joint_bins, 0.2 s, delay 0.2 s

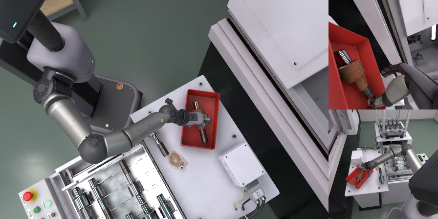R joints 113 36 50 98 -136 -37 66, 618 -89 114, 31 -15 -94, 88 42 22, 62, tips 13 2 104, 20 77 105, 5 76 105, -8 34 55. Torso joints 687. Camera 518 -290 1120, -6 21 -98, 97 26 0

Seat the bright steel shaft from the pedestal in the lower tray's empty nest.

150 163 109 160 124 131 105 198 128 128 128 128 128 128 128 128 128 128 128 128 128
